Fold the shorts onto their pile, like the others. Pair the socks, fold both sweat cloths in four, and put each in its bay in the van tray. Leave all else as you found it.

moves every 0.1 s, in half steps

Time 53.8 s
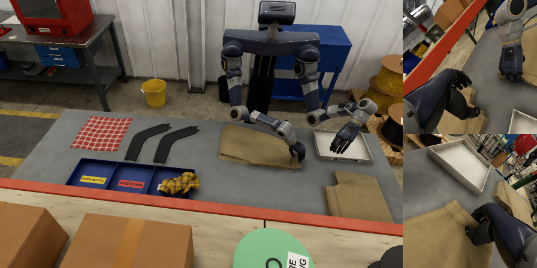C545 R627791499492600501599508486002t517545619i520562625m504562624r487561622l472562609e549752550 L667750479490599491574513566060t515491624i521416625m504416625r487416622l472413609e663755542

R489508503t502521489i500480492m500491497r500496499l500497500
R489508503t503523487i500478491m501490496
R488508505t502524486r500497500l500498500
R486508504t502524486i498477491m500490496r500497500
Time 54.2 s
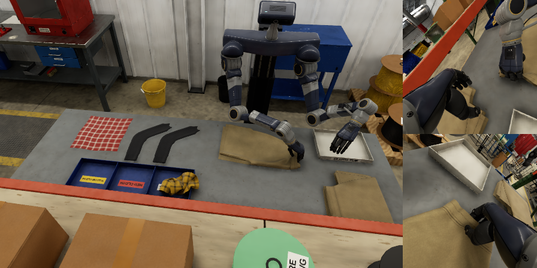C545 R626791499492600501599508486000t519546619i524562625m505561624r487558622l472559609e549753551 L667750479490599491574513566060t515491624i521416625m504416625r487416622l472413609e663755542

R488508505m500490496l500498500
R490508505
Rt503524486i499476490m501490496
Rt503525486r501498500
Ri500475490
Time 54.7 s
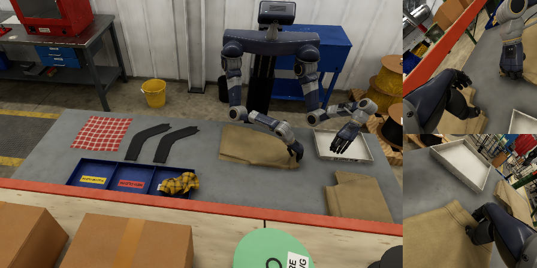C545 R625791499492600501599508486000t517547619i519562625m504560624r487557622l472558609e548753551 L667750479490599491574513566060t515491624i521416625m504416625r487416622l472413609e663755542

Rm500490496l500499500
Rm500489496r500498499
Rt501526485l500499500
Rt501526485i495475489m501489495r500498499l500499500
Ri495474489r500498500l500499500
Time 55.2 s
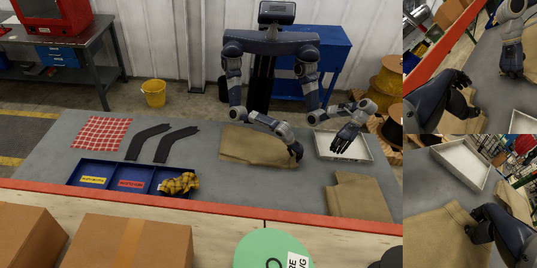C545 R625791499492600501599508486000t520547619i525562626m503559625r488555622l473556609e548753551 L667750479490599491574513566060t515491624i521416625m504416625r487416622l472413609e663755542

R494498505m501489495
R494484505
R493466502t502527484m501489495r500498500l500499500
R491450502501502498500i498473488
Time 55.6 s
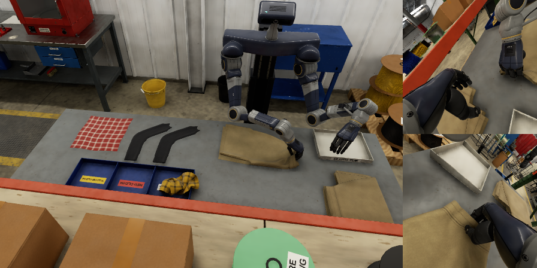C545 R624787499492600501599508486000t518547620i521562626m503558625r488554622l473555609e548753550 L667750479490599491574513566060t515491624i521416625m504416625r487416622l472413609e663755542

R486446504i498472488
R484446506499502496500m501489495
R480448505500502494500
R476448505500500494500m501488495r500499499l500499500
